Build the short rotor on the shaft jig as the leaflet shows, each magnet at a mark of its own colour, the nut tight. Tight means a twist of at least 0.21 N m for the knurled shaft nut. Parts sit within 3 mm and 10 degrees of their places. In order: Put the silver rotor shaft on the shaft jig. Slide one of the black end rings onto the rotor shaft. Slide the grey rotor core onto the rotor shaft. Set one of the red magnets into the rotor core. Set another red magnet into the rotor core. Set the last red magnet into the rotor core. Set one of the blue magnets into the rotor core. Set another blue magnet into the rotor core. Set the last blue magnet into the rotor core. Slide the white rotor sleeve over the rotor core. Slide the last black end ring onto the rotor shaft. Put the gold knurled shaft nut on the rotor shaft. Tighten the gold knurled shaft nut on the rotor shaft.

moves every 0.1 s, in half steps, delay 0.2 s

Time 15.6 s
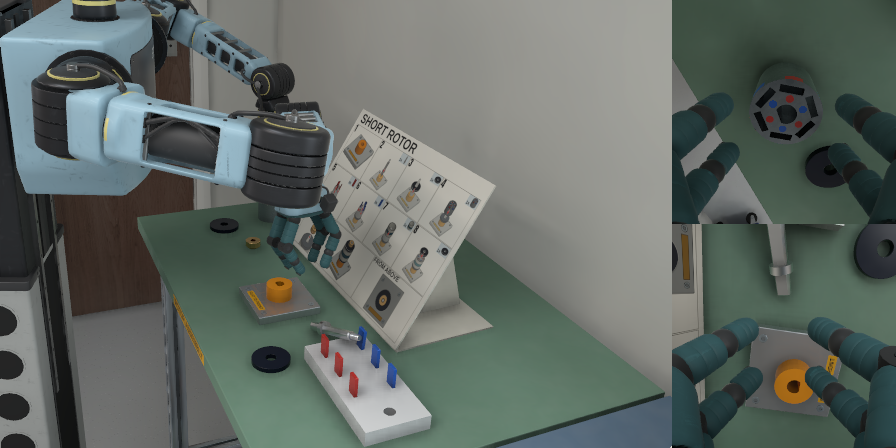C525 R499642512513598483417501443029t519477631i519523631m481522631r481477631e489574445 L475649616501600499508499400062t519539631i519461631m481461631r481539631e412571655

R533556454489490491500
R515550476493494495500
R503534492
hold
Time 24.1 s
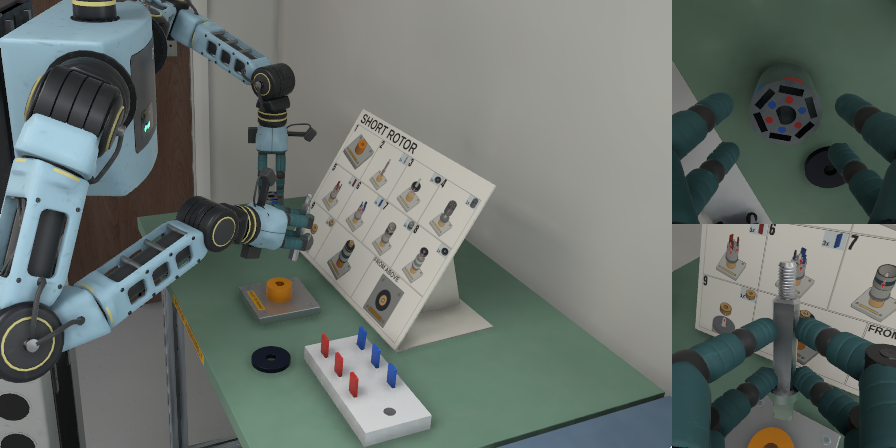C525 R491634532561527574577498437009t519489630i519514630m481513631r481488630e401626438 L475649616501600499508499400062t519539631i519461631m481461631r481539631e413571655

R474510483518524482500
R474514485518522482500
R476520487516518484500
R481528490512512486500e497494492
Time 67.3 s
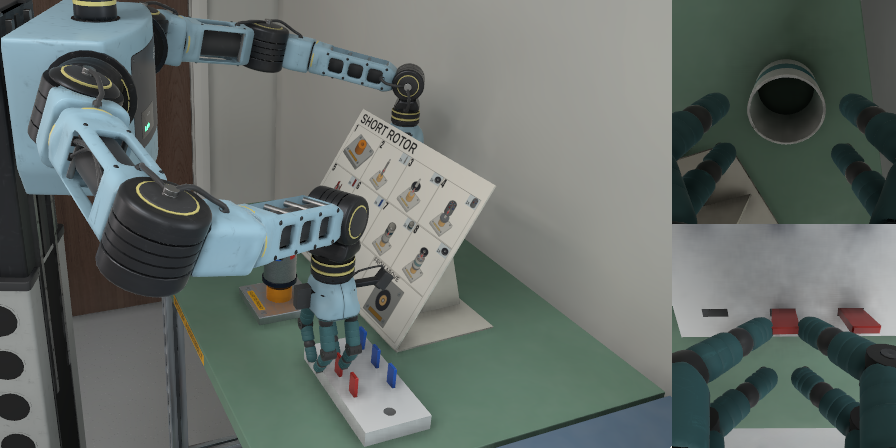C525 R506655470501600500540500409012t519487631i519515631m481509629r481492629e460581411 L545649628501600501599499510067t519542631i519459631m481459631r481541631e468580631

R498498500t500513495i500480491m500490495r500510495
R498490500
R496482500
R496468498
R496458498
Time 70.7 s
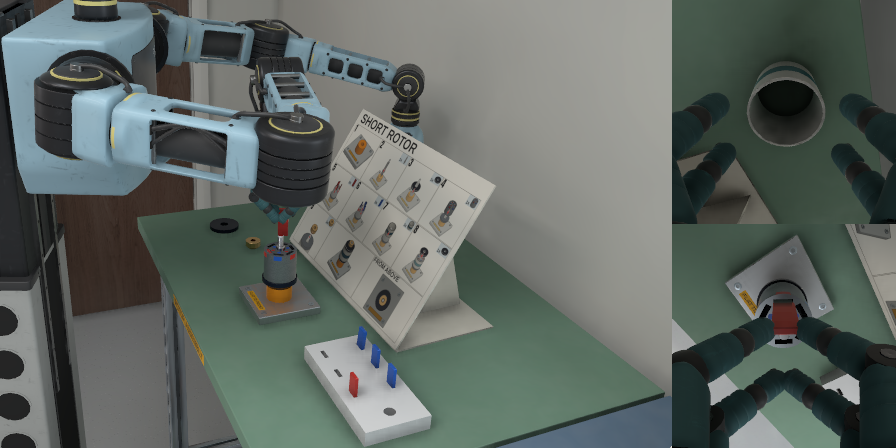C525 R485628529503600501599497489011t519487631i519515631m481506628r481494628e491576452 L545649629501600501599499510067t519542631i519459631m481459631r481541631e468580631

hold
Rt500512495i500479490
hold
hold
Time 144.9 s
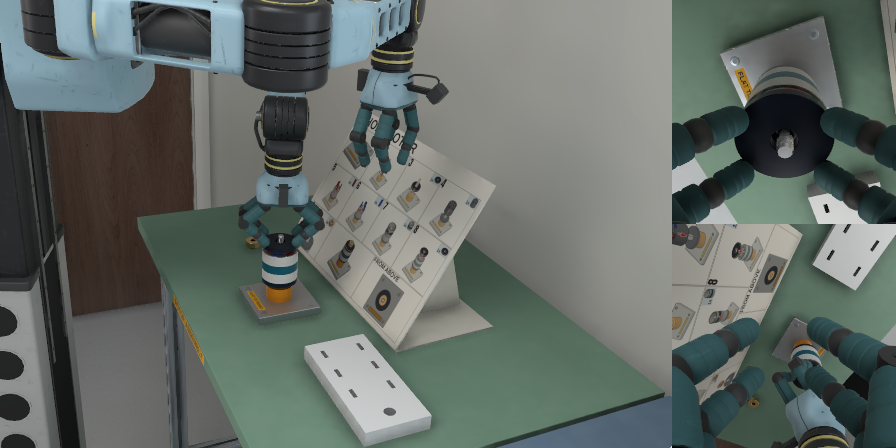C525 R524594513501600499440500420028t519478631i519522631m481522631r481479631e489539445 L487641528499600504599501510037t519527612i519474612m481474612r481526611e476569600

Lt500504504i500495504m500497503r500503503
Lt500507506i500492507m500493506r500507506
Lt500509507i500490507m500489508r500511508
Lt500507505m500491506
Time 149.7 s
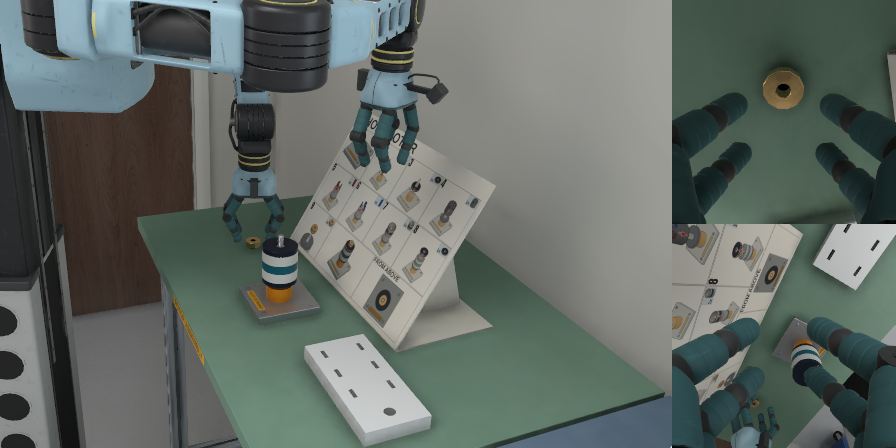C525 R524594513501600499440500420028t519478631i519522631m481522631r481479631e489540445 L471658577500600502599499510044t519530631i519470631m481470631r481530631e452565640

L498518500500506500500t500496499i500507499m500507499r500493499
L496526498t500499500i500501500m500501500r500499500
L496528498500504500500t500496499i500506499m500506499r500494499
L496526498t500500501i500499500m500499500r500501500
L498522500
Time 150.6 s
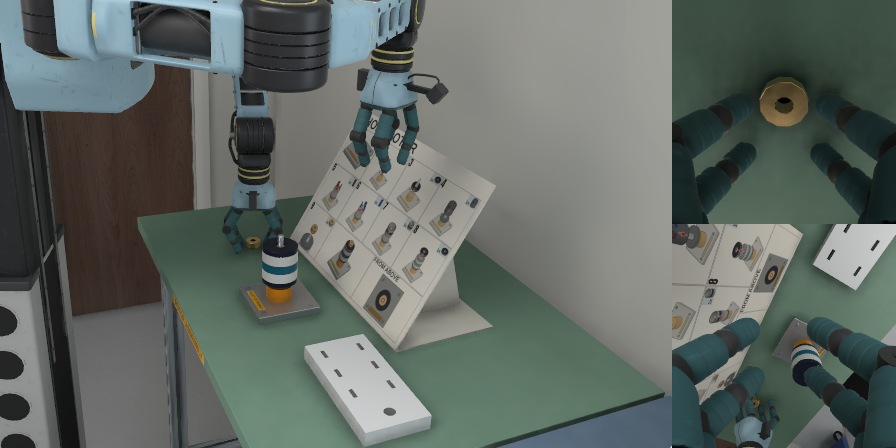C525 R524594513501600499440500420028t519478631i519522631m481522631r481479631e489540445 L471665577500600502600500507038t519527632i519473631m481473631r481527631e452568638

Lt500488499i500512500m500511500r500489500
Lt500494499i500511500m500511500r500489500
Lt500498500i500505500m500504500r500495500
Lt500501500i500499499m500504500r500497500
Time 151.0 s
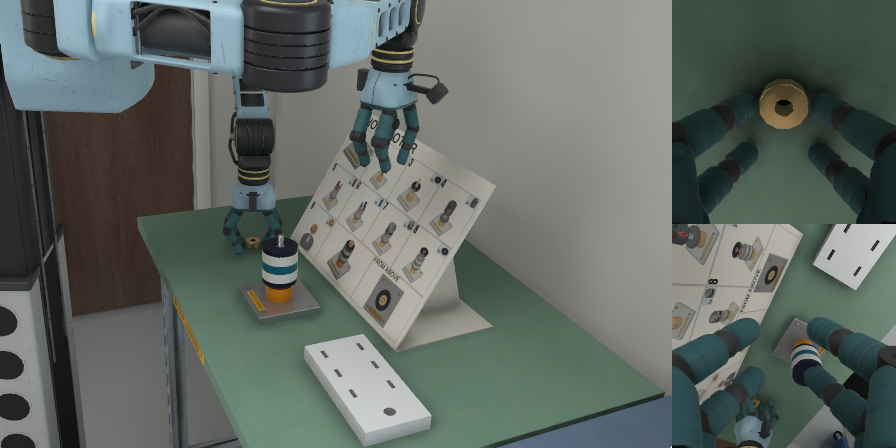C525 R524594513501600499440500420028t519478631i519522631m481522631r481479631e489540445 L471665577500600502600500507026t519520631i519478631m481479631r481521631e452568638

Lt500495499i500506498m500503499r500496499
Lt500491497i500513496m500509497r500491496
L498492498t500488496i500517494m500512495r500487494
L498484498r500490496
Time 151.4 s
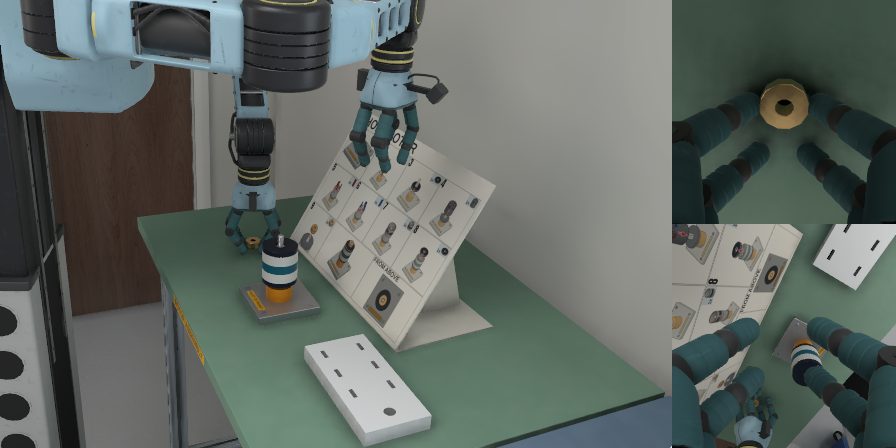C525 R524594513501600499440500420028t519478631i519522631m481522631r481479631e489540445 L471665577500600502600500507026t519521631i519479631m481484630r481515631e452568638

L498468498i500517495
L498458498i500517494m500503499
L498456498
L500462498e503480508
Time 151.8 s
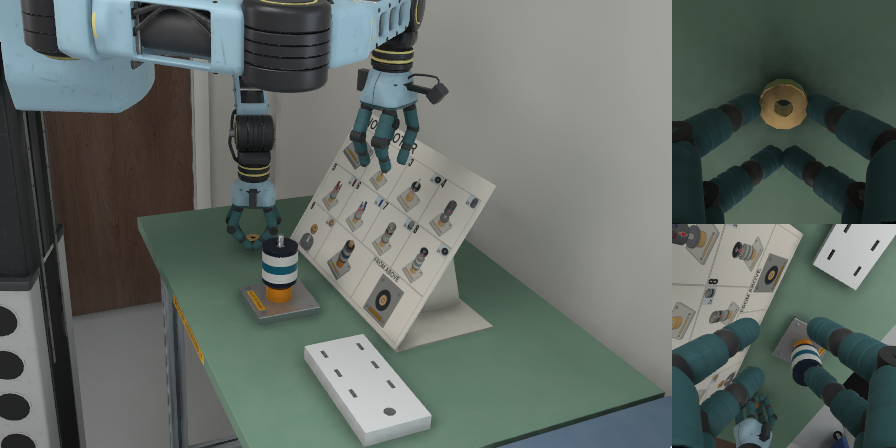C525 R524594513501600499440500420028t519478631i519522631m481522631r481479631e489540445 L471661577500600502600500507024t519519631i519480631m481492627r481506627e451566639

L500476498
hold
hold
hold
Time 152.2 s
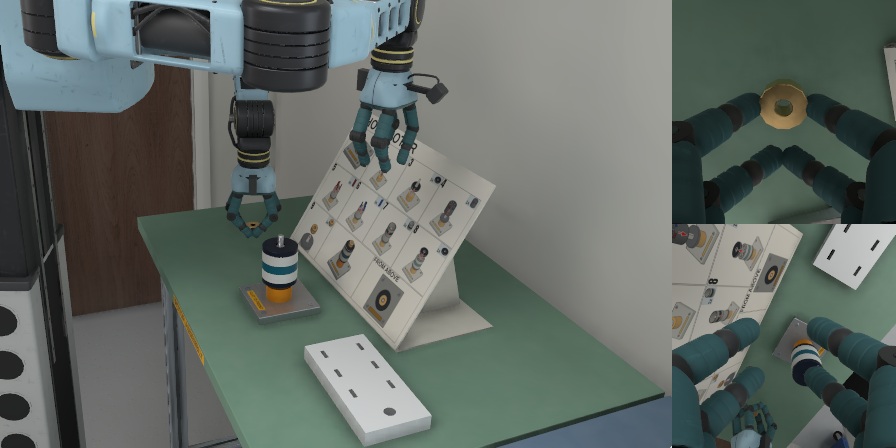C525 R524594513501600499440500420028t519478631i519522631m481522631r481479631e489540445 L471656576501600501600499507024t519519631i519480631m481493627r481506627e452564640

L503490488500492500500
L507480477500484500500
L515468458500472500500
L522460445500464500500
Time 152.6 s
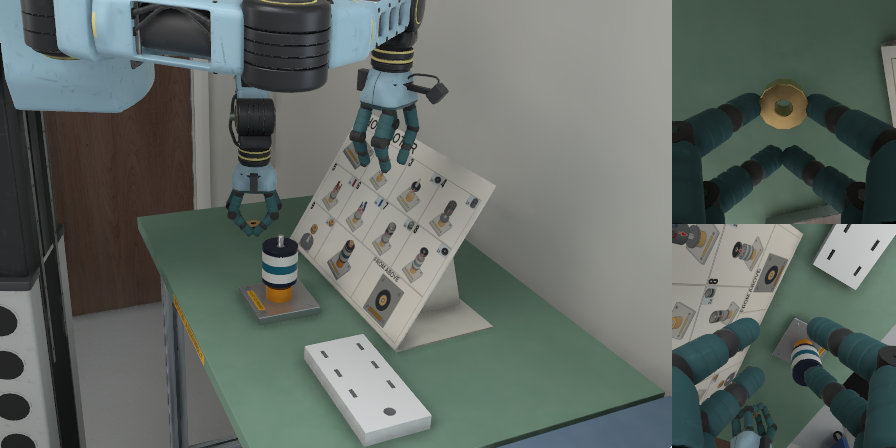C525 R524594514501600499440500420028t519478631i519522631m481522631r481479631e489540445 L472654575500600502599500511024t519519631i519480631m481493627r481506627e452564640

L525454437500456500500
L524452435500454500500
L522452435500454500500
L522452433500454500500
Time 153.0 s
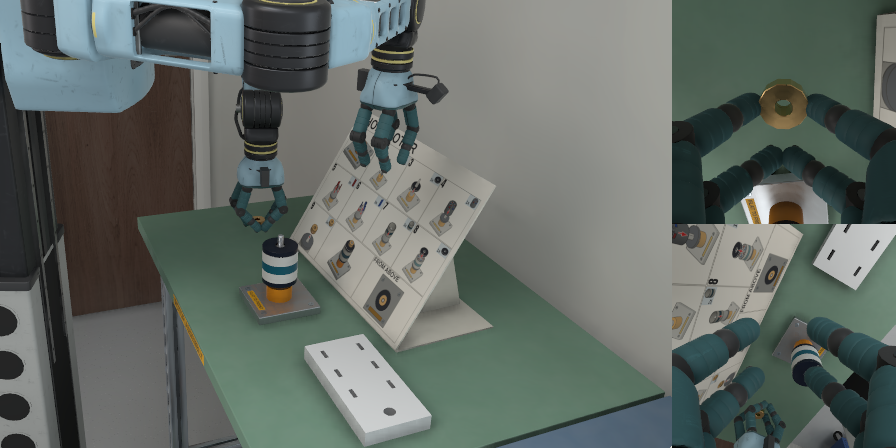C525 R524594513501600499440500420028t519478631i519522631m481522631r481479631e489540445 L476647566500600502594500535024t519519631i519480631m481493627r481506627e458566634

L524450433500454498500e542504451
L524450433500454498500
L524450435500456500500
L524452435500456500500
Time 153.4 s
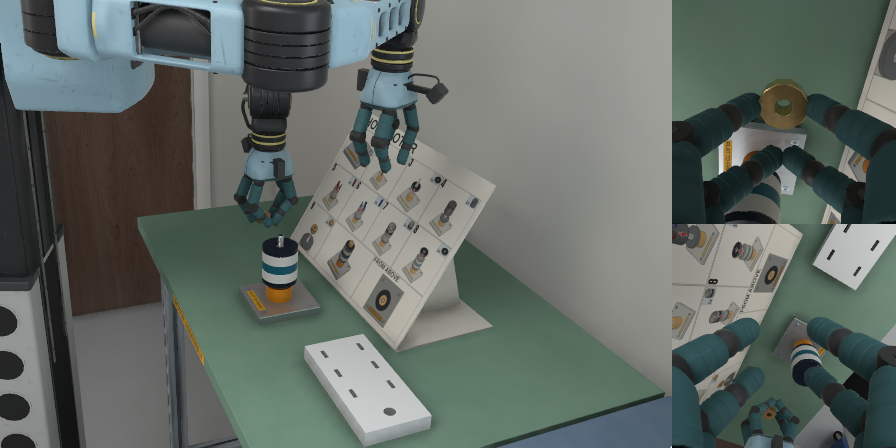C525 R524594513501600499440500420028t519478631i519522631m481522631r481479631e489540445 L480638554500600502581499559024t519519631i519480631m481493627r481506627e465567626

L524454435500456500500
L524460433500454500500
L524472433500454500500
L524484433500454498500
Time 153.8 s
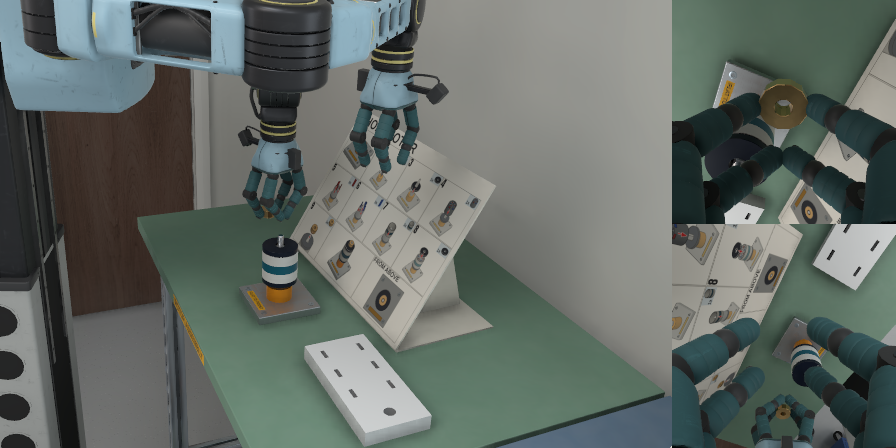C525 R524594513501600499440500420028t519478631i519522631m481522631r481479631e489540445 L484631543499600502562499579024t519519631i519480631m481493627r481506627e471568616

L521494437500458498500
L519498443498462498500
L513504458498472498500
L509510473498480498500
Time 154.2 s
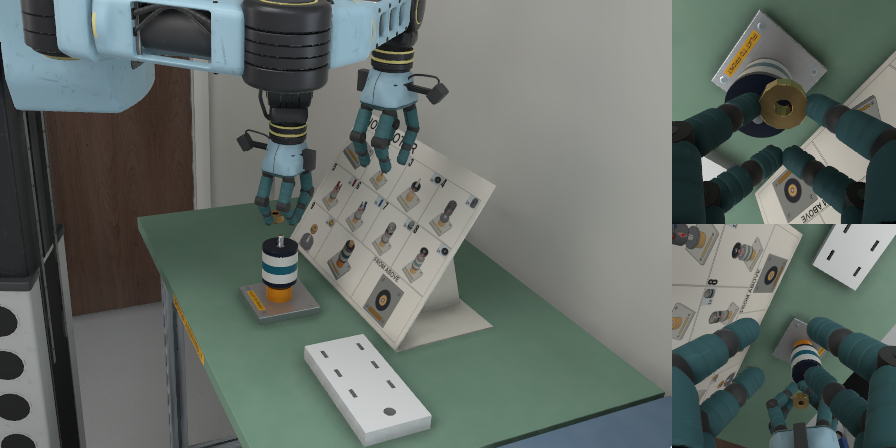C525 R524594513501600499440500420028t519478631i519522631m481522631r481479631e489540445 L488629532498600502539499592024t519519631i519480631m481493627r481506627e474571605

L504510485500488498500
hold
hold
hold
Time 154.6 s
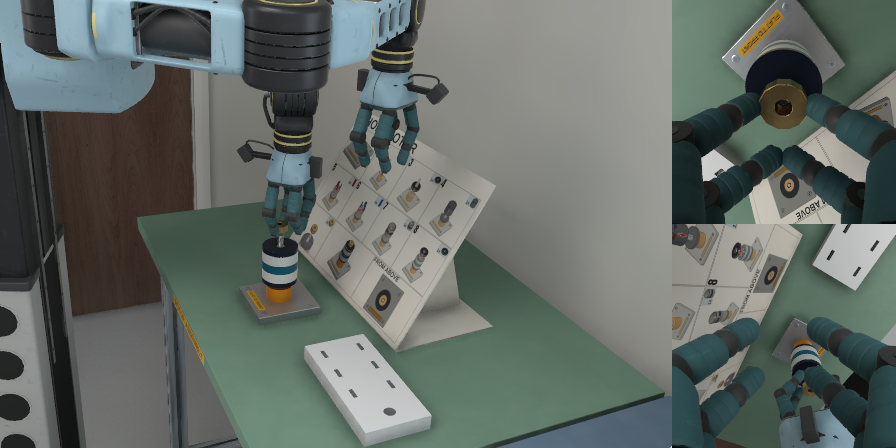C525 R524594513501600499440500420028t519478631i519522631m481522631r481479631e489540445 L489630528499600502530499595024t519519631i519480631m481493627r481506627e474572601

hold
hold
L498498502
hold
hold
L498500502
L500502502
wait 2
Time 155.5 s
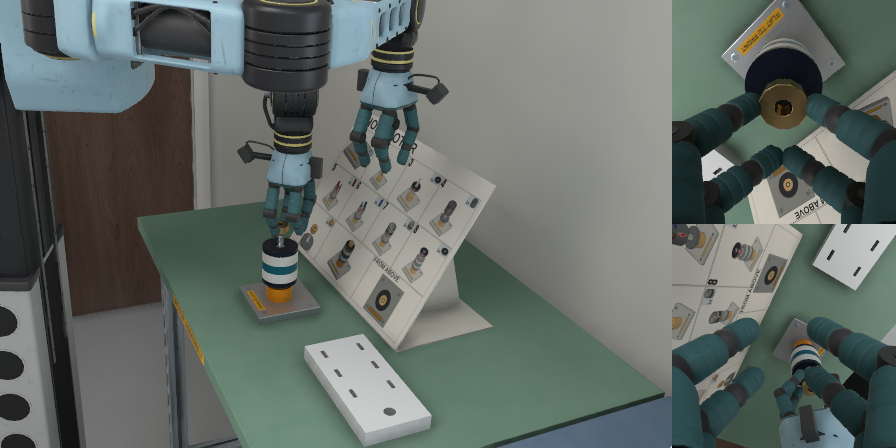C525 R524594513501600499440500420028t519478631i519522631m481522631r481479631e489540445 L490631529499600501530499595024t519519631i519480631m481493627r481506627e474572602

hold
L498500500
L498502498
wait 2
L498502500
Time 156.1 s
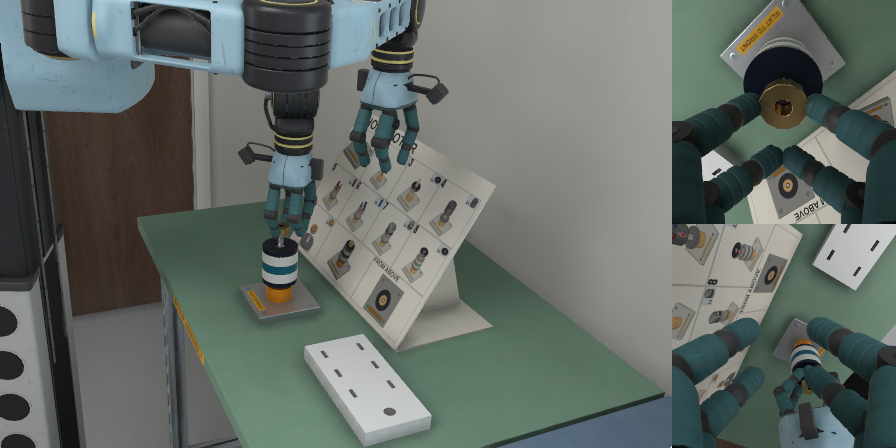C525 R524594513501600499440500420028t519478631i519522631m481522631r481479631e489540445 L490631528499600501530499595024t519519631i519480631m481493627r481506627e474572601

L500504502
L500508500
L498508500
hold
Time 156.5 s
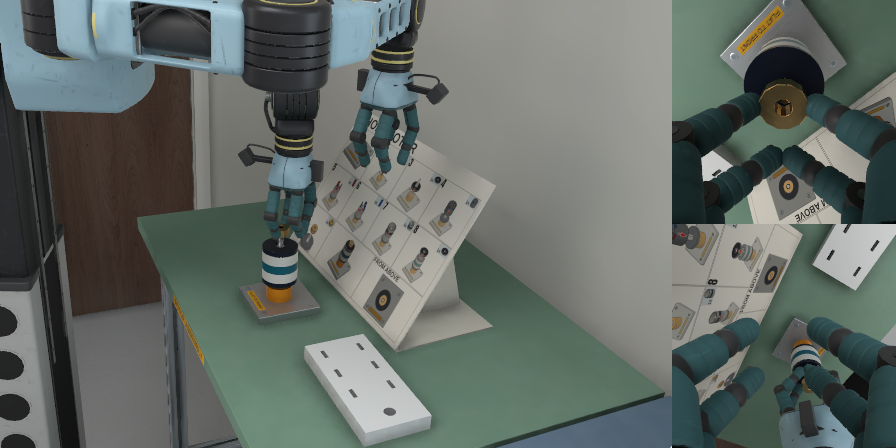C525 R524594513501600499440500420028t519478631i519522631m481522631r481479631e489540445 L490632528499600502530499595024t519519631i519480631m481493627r481506627e474572601

hold
L498500500
hold
hold
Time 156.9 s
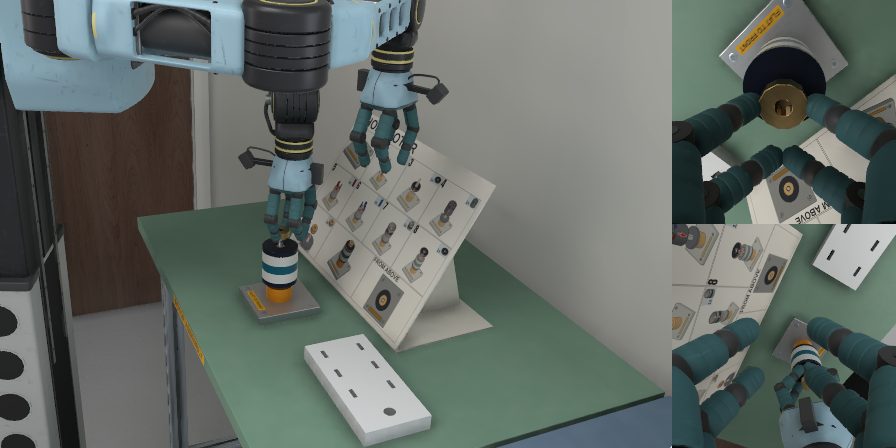C525 R524594513501600499440500420028t519478631i519522631m481522631r481479631e489540445 L490633528499600502530499595024t519519631i519480631m481493627r481506627e474573601

L498504502
L498508502
L498510502
L498510502
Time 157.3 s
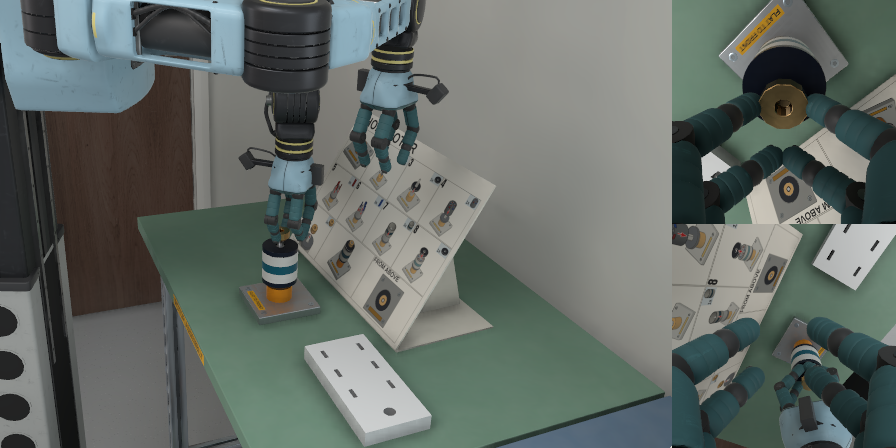C525 R524594513501600499440500420028t519478631i519522631m481522631r481479631e489540445 L490634528499600501530499595024t519519631i519480631m481493627r481506627e474573601

hold
hold
hold
Lt500495499i500509498m500501500r500499500
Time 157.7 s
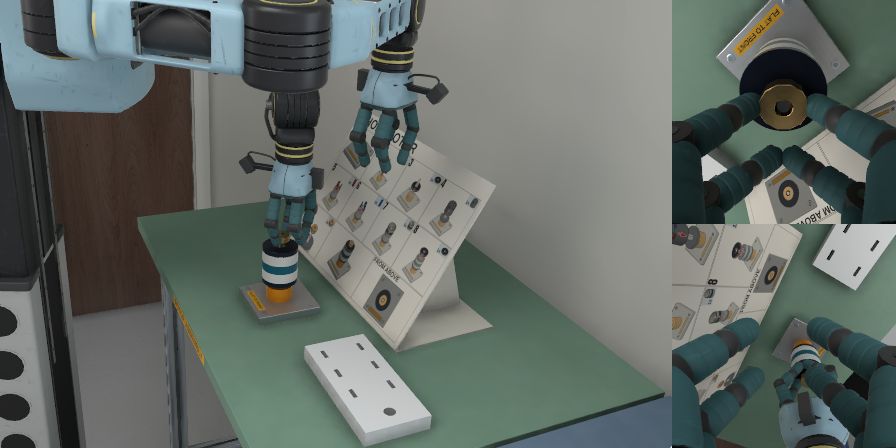C525 R524594513501600499440500420028t519478631i519522631m481522631r481479631e489540445 L490635529499600501530499595024t519520631i519480631m481492627r481506627e474573601

Lt500499500i500499500m500501500r500501500
Lt500502500i500498500m500498500r500502500
Lt500504500i500496500m500496500r500504500
Lt500507500i500495500m500489502r500512502
L496500500m500487503r500514503
Lt500502500i500498500m500488503r500513503
Lm500491502r500509502
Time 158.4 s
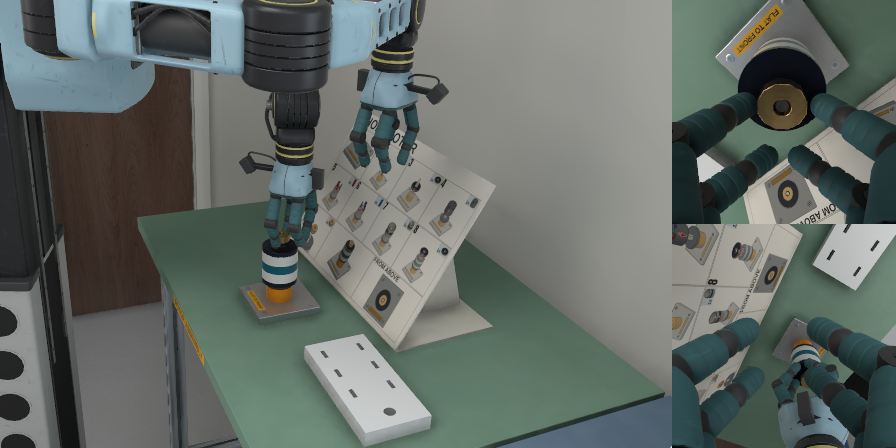C525 R524594513501600499440500420028t519478631i519522631m481522631r481479631e489540445 L490635529499600501530499595036t519526631i519474631m481484629r481516629e474573601

L494500503
L487498506i500501500r500503501
L477498507m500498500
L473498507
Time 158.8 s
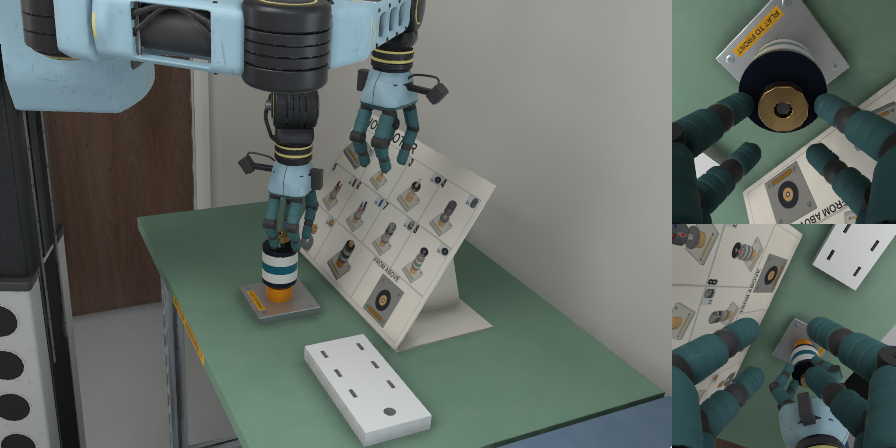C525 R524594513501600499440500420028t519478631i519522631m481522631r481479631e489540445 L489635529499600501530499595036t519526631i519474631m481476631r481524631e473574602

L477500507r500501500
hold
hold
hold
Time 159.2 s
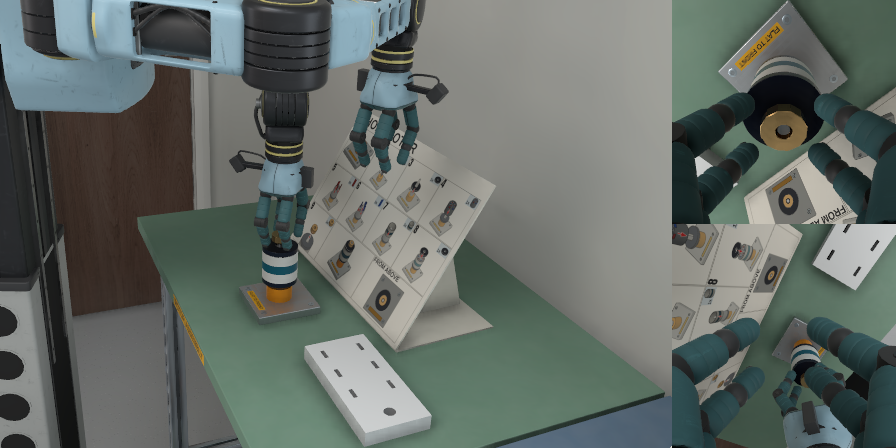C525 R524594513501600499440500420028t519478631i519522631m481522631r481479631e489540445 L486635530499600501530499595036t519526631i519474631m481475631r481525631e473574603

Lt500495500i500506499m500504500r500495500
hold
L496498500t500495500i500506500m500504500
Lt500495500i500505500m500504500r500495500
Lt500495500i500504500m500504500r500495500
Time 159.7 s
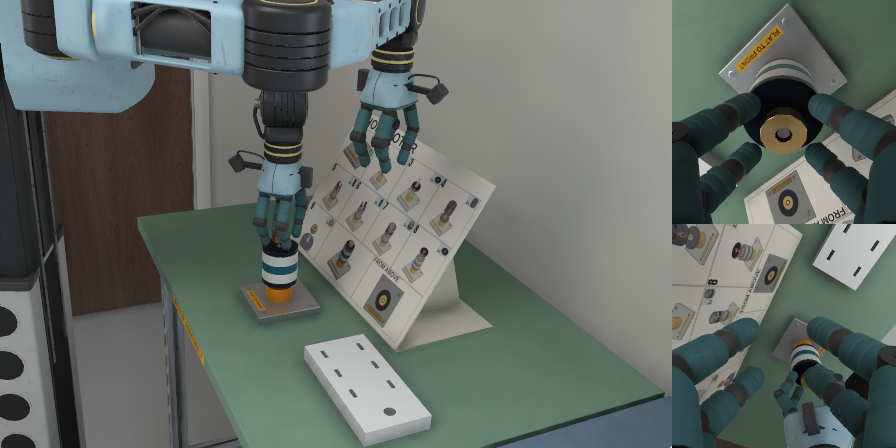C525 R524594513501600499440500420028t519478631i519522631m481522631r481479631e489540445 L486635530499600502530499595026t519521631i519479631m481478631r481521631e473574603

Lt500495500i500505500m500504500r500495500
Lt500495500i500505500m500504500r500495500
Lt500495500i500505500m500504500r500495500
Lt500495500i500505500m500504500r500495500
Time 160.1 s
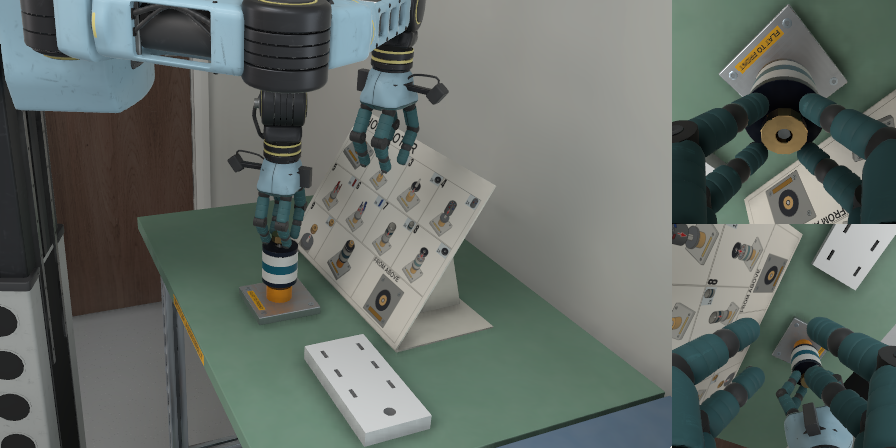C525 R524594513501600499440500420028t519478631i519522631m481522631r481479631e489540445 L485635530499600501530499595015t519515631i519484631m481482631r481516631e473574603

Lt500496500i500504500m500504500r500495500
Li500503500m500504500r500497500
Lm500504500
L498500500500524500500t500497499i500505498m500503499r500495498
L498500500500568500500t500491496i500514494m500512495r500486494
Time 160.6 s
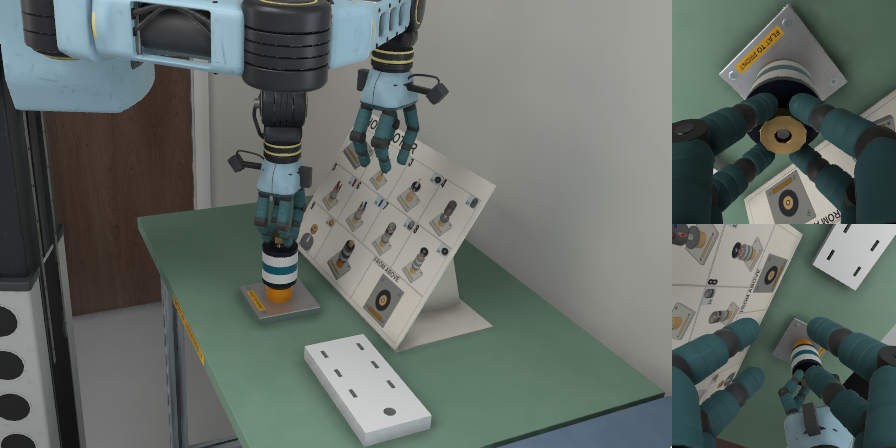C525 R524594513501600499440500420028t519478631i519522631m481522631r481479631e489540445 L485635530499600501530499595006t519511631i519489631m481487631r481511631e473574603

L498500500500608500500t500487494i500519490m500517491r500481490
L498498502500628500500t500491496i500515493m500513494r500485493
L498498502500632500500t500494498i500511495m500509496r500489495
L498496500500634500500t499496498i500509496m500507497r500491496e520460498
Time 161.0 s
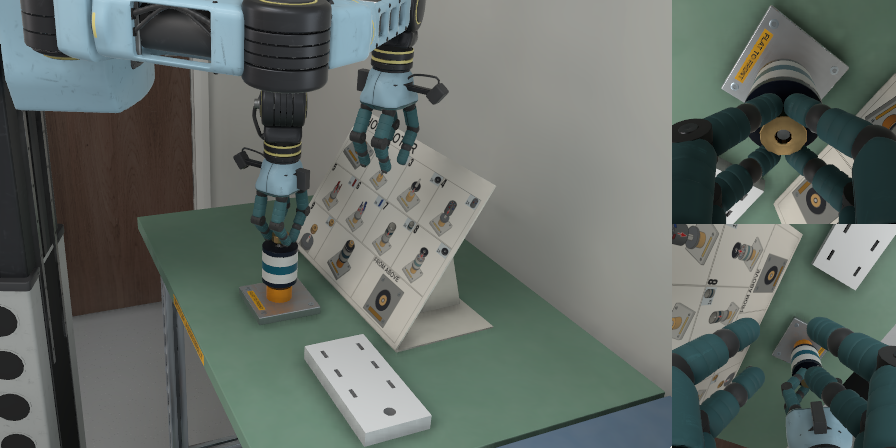C525 R524594513501600499440500420028t519478631i519522631m481522631r481479631e489540445 L486635530500600502566499575000t519506629i519492630m481491629r481508630e475571603

L498496500500634500500t499497498i500508496m500506497r500492496
L498498500500634500500t499497499i500507497m500505498r500493497
L498498500500634500500t500497499m500504498r500493497
L498498500500634500500m500505498r500492497
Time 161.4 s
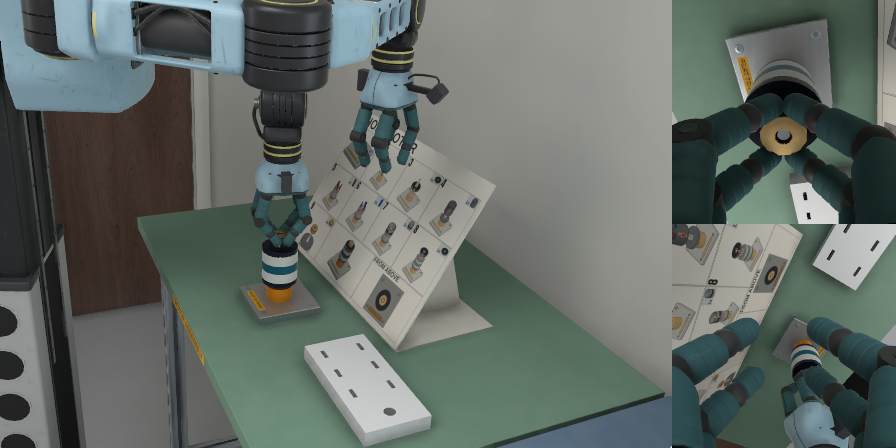C525 R524594513501600499440500420028t519478631i519522631m481522631r481479631e489539445 L487635528501600502600499504000t519507630i519492630m481491629r481509630e478564602

L498496500500636500500
L498496500500636500500
L498498500500634500500i500507497m500505498r500493497
L498498500500634500500t499498499m500504498
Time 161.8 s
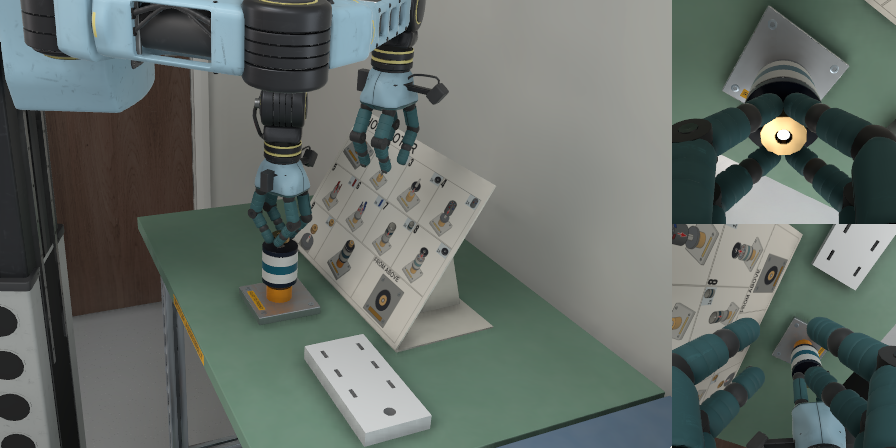C525 R524594513501600499440500420028t519478631i519522631m481522631r481479631e489539445 L487635527502600501572499430000t519507630i519491630m481490629r481509630e480560601

L498498502500634500500i500506497r500494497
L496498500500634500500m500503499
L496498502500634500500
L498496500500634500500t500497499i500507497m500505498r500493497
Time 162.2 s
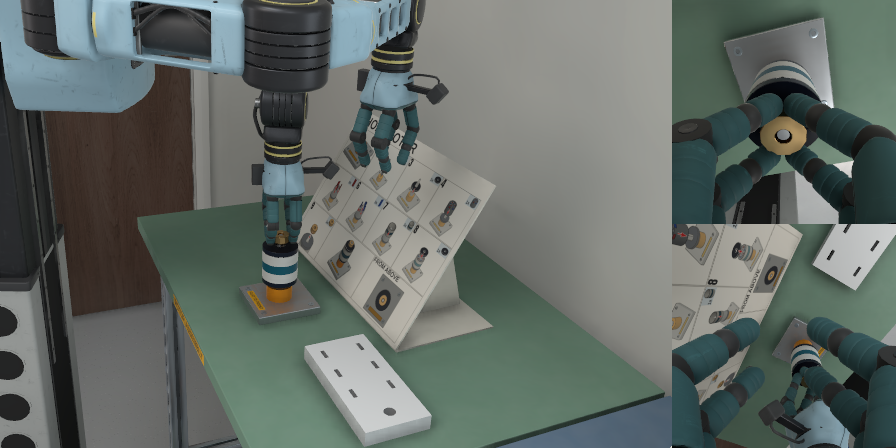C525 R524594513501600499440500420028t519478631i519522631m481522631r481479631e489539445 L486635526501600499499499400000t519508630i519491630m481490629r481509630e481555600

L498496502500634500500i500508497r500492497
L498496502500636500500
L498498502500636500500
L498498500500634500500
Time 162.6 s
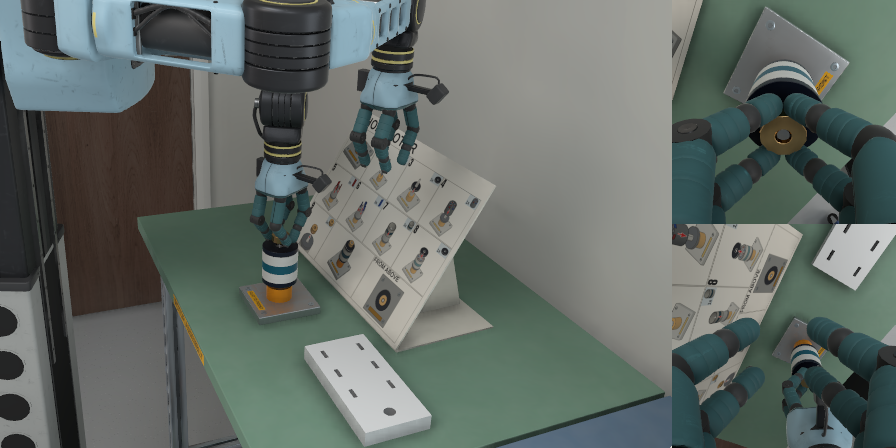C525 R524594513501600499440500420028t519478631i519522631m481522631r481479631e489539445 L484635527501600499427499431000t519507630i519491630m481490630r481509630e482552599

L498498500500634500500i500506497m500504498r500493497
L498498500500634502500
L498498500500634502500t499498499m500503499r500494498
L498498502500634500500i500506498r500495498
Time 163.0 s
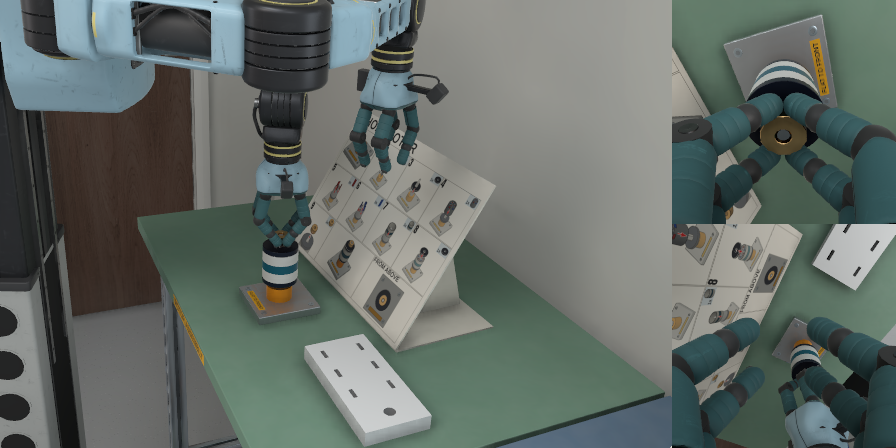C525 R524594513501600499440500420028t519478631i519522631m481522631r481479631e489539445 L483635528499600499400499505000t519507630i519491630m481490630r481509630e483548597

L498498500498634500500
L498498502500636500500
L498498502500612500500t500499499i500504498m500503499r500496498
L498498500500568500500t500504500i500498499m500498500r500502499
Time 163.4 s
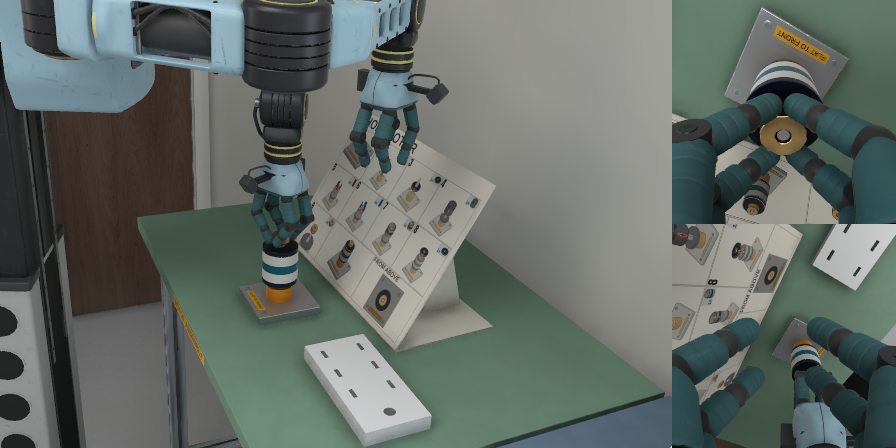C525 R524594513501600499440500420028t519478631i519522631m481522631r481479631e489539445 L484635529498600499435499576000t519508630i519491630m481490630r481509631e484546596

Lt500510501i500491500m500492501r500509500
Lt500512501i500489500m500490501r500510500
Lt500511501i500489501m500490501r500510501
L498500502t500505501i500495501m500495501r500505501
